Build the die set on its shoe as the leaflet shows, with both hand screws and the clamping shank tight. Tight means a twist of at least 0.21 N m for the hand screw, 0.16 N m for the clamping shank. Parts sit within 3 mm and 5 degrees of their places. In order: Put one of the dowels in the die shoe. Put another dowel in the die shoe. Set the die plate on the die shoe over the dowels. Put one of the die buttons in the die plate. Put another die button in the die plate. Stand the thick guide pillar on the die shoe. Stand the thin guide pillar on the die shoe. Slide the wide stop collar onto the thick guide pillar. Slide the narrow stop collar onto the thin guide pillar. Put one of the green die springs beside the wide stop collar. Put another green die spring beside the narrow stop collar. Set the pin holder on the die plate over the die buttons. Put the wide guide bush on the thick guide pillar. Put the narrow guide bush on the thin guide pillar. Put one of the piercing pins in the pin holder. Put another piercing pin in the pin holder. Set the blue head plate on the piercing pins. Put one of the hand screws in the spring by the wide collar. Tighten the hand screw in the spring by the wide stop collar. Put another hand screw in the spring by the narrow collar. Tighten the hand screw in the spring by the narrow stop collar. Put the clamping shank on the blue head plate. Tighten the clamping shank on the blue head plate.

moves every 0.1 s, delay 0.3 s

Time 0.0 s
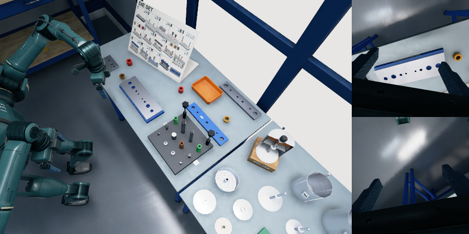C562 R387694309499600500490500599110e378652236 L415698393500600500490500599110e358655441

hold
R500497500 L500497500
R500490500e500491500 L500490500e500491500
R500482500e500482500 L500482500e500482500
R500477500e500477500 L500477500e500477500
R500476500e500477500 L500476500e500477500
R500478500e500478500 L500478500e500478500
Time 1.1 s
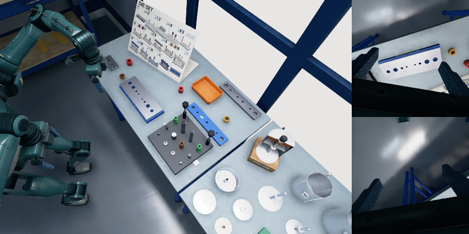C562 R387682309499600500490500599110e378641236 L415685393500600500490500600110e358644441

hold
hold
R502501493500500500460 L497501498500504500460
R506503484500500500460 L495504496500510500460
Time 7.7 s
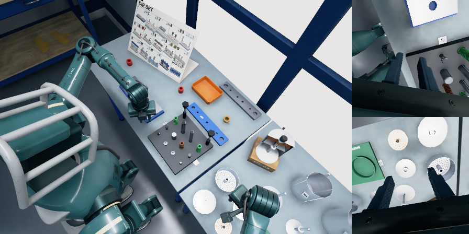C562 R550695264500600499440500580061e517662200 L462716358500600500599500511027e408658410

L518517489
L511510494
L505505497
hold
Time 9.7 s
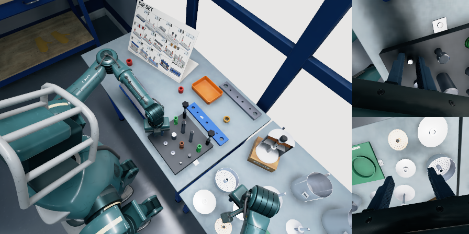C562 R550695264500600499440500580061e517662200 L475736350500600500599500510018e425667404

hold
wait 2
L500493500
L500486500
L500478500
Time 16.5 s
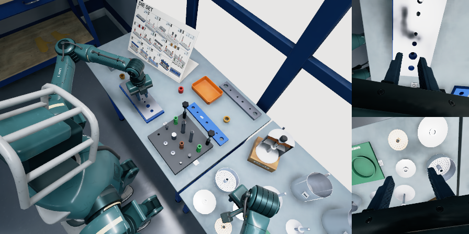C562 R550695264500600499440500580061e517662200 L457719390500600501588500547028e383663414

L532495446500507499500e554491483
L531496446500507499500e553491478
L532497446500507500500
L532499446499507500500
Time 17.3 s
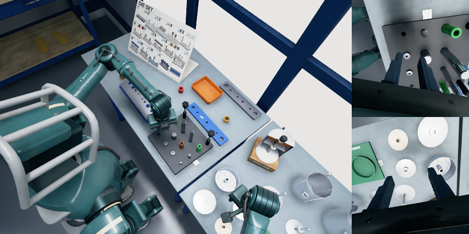C562 R550695264500600499440500580061e517662200 L484715343499600500597501526028e429656399

L526520457500507500500e530512461
L521525466500505499500e523515467
L513523481500503499500
L505517493
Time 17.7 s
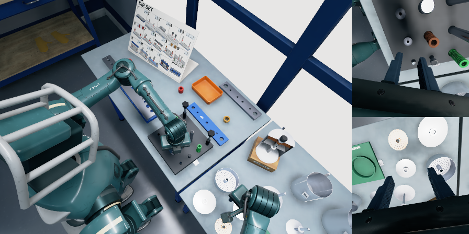C562 R550695264500600499440500580061e517662200 L497720321499600500599501514028e448658381

L502510500
hold
hold
hold
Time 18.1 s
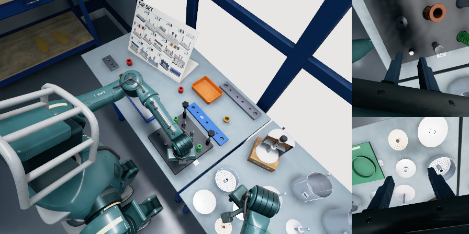C562 R550695264500600499440500580061e517662200 L502728313500600500599500511028e455663372

hold
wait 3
L500507501
L500513502
L500516501
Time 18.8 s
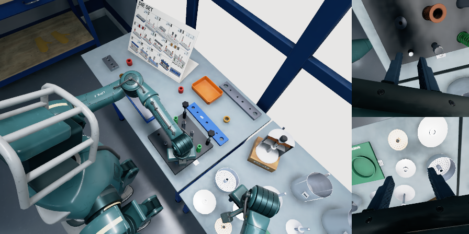C562 R550695264500600499440500580061e517662200 L502729314500600500599500511028e455664372

L500514500
L500511500
L500507500
hold
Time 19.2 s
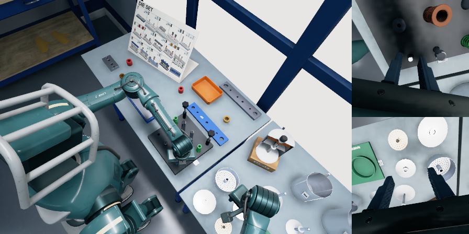C562 R550695264500600499440500580061e517662200 L502734314500600500599500511028e455667372

hold
L500500500500500500471
hold
hold
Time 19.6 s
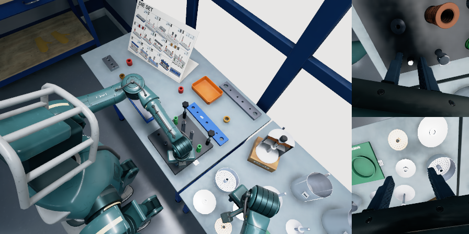C562 R550695264500600499440500580061e517662200 L502736314500600500599500511028e455668372

hold
hold
hold
hold
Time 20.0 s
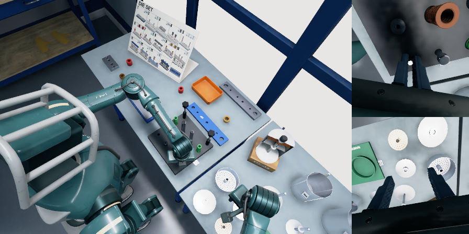C562 R550695264500600499440500580061e517662200 L502736314500600500599500511009e455668372

hold
L500492500
L500484500
L499473501e498483501
L497466506500499500500e494480507
L490466519500496500500e486481520
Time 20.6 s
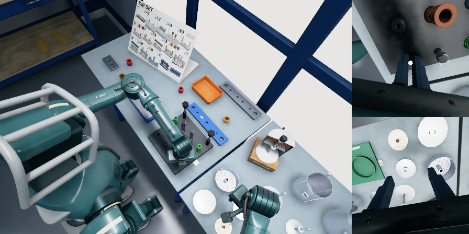C562 R550695264500600499440500580061e517662200 L502734314500600500599500511008e455668372

L481472534499493500500e477484533
L474481547500490500500e468487542
L469489553500489501500e462493544
L468496556500489501500e456497544
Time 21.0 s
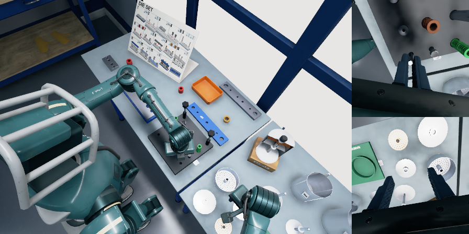C562 R550695263500600500440500580061e517662200 L499721320501600500599499515008e452660376

L468500557500490501500e452500541
L467503558500491501500e449502537
L467505557500491501500e447505532
L467507557501490501500e445508528
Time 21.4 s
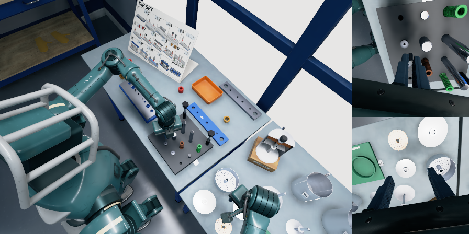C562 R550695264499600500440500580061e517662200 L486717342501600500595499530008e436657394

L468509557501490501500e445508522
L468510557500491501500e445508517
L468510556500490500500e446511512
L471511551501490500500e453510507
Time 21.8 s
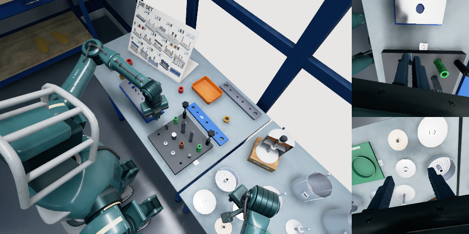C562 R550695264500600500440500580061e517662200 L472719366500600500590500543008e413659408

L474511544501492500500e460508503
L482507532500495501500
L489505520500497501500
L495503509
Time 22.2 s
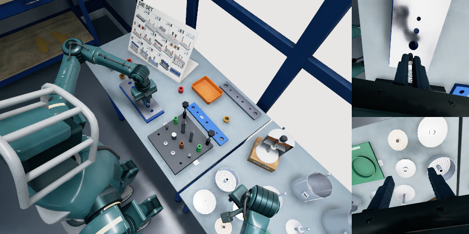C562 R550695264500600499440500580061e517662200 L459723389500600500583500555008e390663414

hold
hold
hold
hold
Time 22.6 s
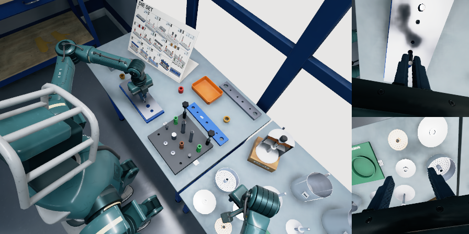C562 R550695264500600500440500580061e517662200 L455725397500600500581501559008e382665414

hold
L501499499
hold
L500500499
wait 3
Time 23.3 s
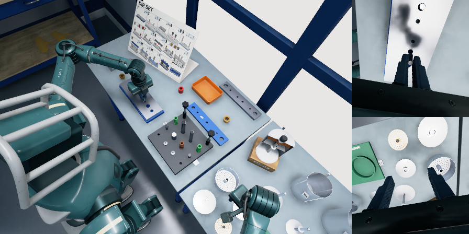C562 R550695264500600499440500580061e517662200 L455725396500600500581500558008e382665414

L500502500
L500504500
L500505500
L500505500
L500505500
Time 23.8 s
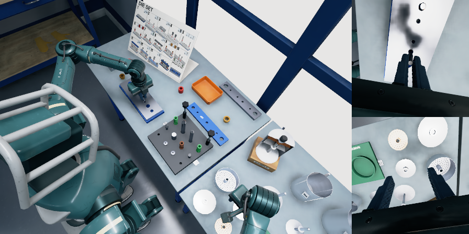C562 R550695264500600499440500580061e517662200 L455726396500600500581500558008e382665414

L500505500
L500505500
L500505500
L500505500
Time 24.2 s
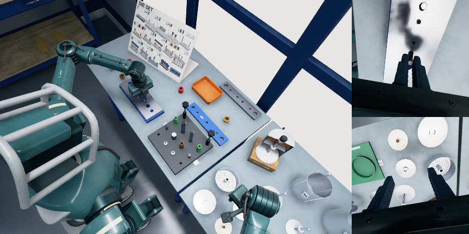C562 R550695264500600499440500580061e517662200 L455728396500600500581501558008e382666414

L500504500
L500504500
L499505500
L499505500
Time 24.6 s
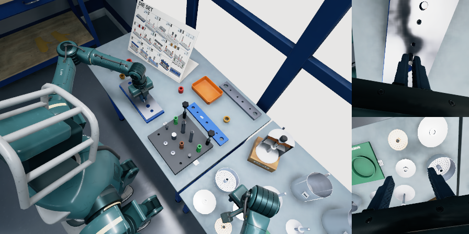C562 R550695264500600499440500580061e517662200 L455730396500600500581500558008e382667414

L499505500
L499505500
L499505500
L499505500
